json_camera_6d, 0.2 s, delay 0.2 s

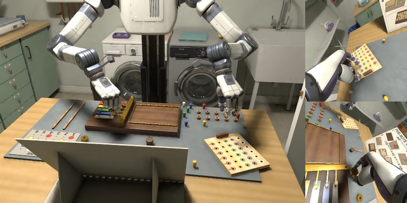R -156 33 1031, 2 87 49, 76 30 -58, 13, tips 16 27 124, 15 65 126, 7 45 63, -10 43 56, -22 42 51. L 269 37 969, 2 87 48, -30 -46 84, 12, tips 11 -26 124, 21 -72 125, 6 -34 78, -12 -67 121, -18 -33 68. Base. Camera 1490, -2 -88 -48
{"right": {"position": [-0.156, 0.033, 1.031], "rotation": [0.649, -0.382, 0.657, 0.760, 0.302, -0.576], "gripper": 0.013, "thumb": [0.016, 0.027, 0.124], "index": [0.015, 0.065, 0.126], "middle": [0.007, 0.045, 0.063], "ring": [-0.010, 0.043, 0.056], "little": [-0.022, 0.042, 0.051]}, "left": {"position": [0.269, 0.037, 0.969], "rotation": [-0.954, 0.161, -0.253, -0.299, -0.458, 0.837], "gripper": 0.012, "thumb": [0.011, -0.026, 0.124], "index": [0.021, -0.072, 0.125], "middle": [0.006, -0.034, 0.078], "ring": [-0.012, -0.067, 0.121], "little": [-0.018, -0.033, 0.068]}, "base": [0.000, 0.000, 0.000]}

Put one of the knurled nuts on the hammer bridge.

{"right": {"position": [-0.128, 0.042, 1.043], "rotation": [0.620, -0.391, 0.680, 0.784, 0.285, -0.552], "gripper": 0.000, "thumb": [0.015, 0.034, 0.122], "index": [0.016, 0.057, 0.124], "middle": [0.007, 0.045, 0.063], "ring": [-0.010, 0.043, 0.057], "little": [-0.021, 0.041, 0.051]}, "left": {"position": [0.268, 0.036, 0.969], "rotation": [-0.954, 0.160, -0.253, -0.299, -0.458, 0.837], "gripper": 0.012, "thumb": [0.011, -0.026, 0.124], "index": [0.021, -0.072, 0.125], "middle": [0.006, -0.034, 0.078], "ring": [-0.012, -0.066, 0.121], "little": [-0.018, -0.033, 0.068]}, "base": [0.000, 0.000, 0.000]}
